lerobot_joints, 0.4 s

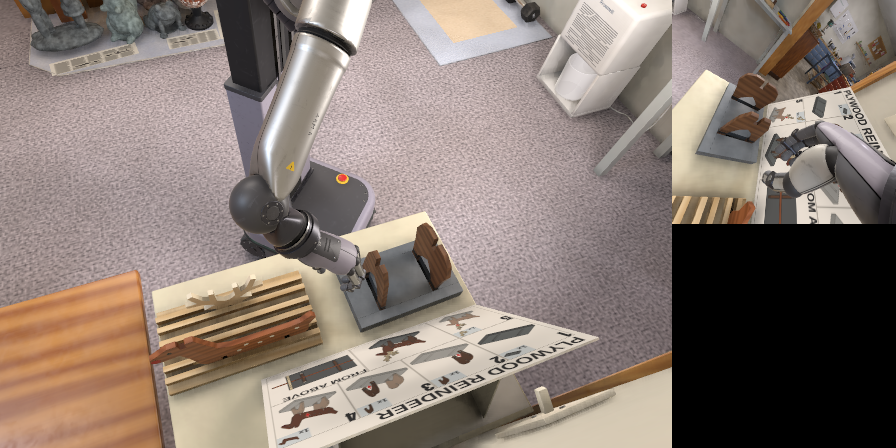R joints 138 30 -69 89 -108 71 57, 325 -539 180, -2 1 -100, 97 25 -2, 26, tips 13 20 104, 18 59 106, 4 59 105, -11 59 102. Torso joints 774. Base. Camera 427 -809 794, -19 48 -85, 91 42 4
{"j1.pos": 138.2, "j2.pos": 30.3, "j3.pos": -68.6, "j4.pos": 88.6, "j5.pos": -107.6, "j6.pos": 71.2, "j7.pos": 56.7, "grip.pos": 32, "thumb_x.pos": 12.7, "thumb_y.pos": 20.2, "thumb_z.pos": 104.5, "index_x.pos": 17.6, "index_y.pos": 59.0, "index_z.pos": 105.8, "middle_x.pos": 3.5, "middle_y.pos": 58.6, "middle_z.pos": 105.5, "ring_x.pos": -10.7, "ring_y.pos": 58.8, "ring_z.pos": 102.1, "t1.pos": 773.7, "forward.pos": 0.0, "left.pos": 0.0, "turn_left.pos": 0.0}

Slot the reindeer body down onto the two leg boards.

{"j1.pos": 138.3, "j2.pos": 32.8, "j3.pos": -72.7, "j4.pos": 91.1, "j5.pos": -98.8, "j6.pos": 63.5, "j7.pos": 63.5, "grip.pos": 32, "thumb_x.pos": 12.6, "thumb_y.pos": 20.3, "thumb_z.pos": 104.5, "index_x.pos": 17.6, "index_y.pos": 59.0, "index_z.pos": 105.7, "middle_x.pos": 3.6, "middle_y.pos": 59.3, "middle_z.pos": 105.5, "ring_x.pos": -10.8, "ring_y.pos": 58.8, "ring_z.pos": 101.9, "t1.pos": 773.7, "forward.pos": 0.0, "left.pos": 0.0, "turn_left.pos": 0.0}
